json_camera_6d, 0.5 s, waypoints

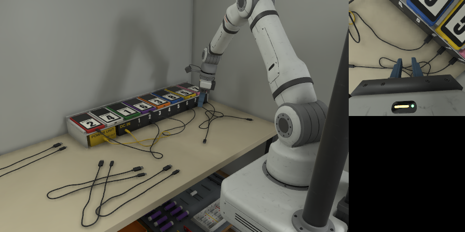R 120 -60 1348, -18 88 44, 8 -43 90, 24. Base. Camera 600, 0 -90 -43
{"arm": {"position": [0.120, -0.060, 1.348], "rotation": [-0.981, -0.195, -0.003, 0.082, -0.430, 0.899], "gripper": 0.024}, "base": [0.000, 0.000, 0.000]}

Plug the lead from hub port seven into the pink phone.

{"arm": {"position": [0.121, -0.029, 1.264], "rotation": [-0.840, 0.065, -0.538, -0.522, -0.365, 0.771], "gripper": 0.024}, "base": [0.000, 0.000, 0.000]}
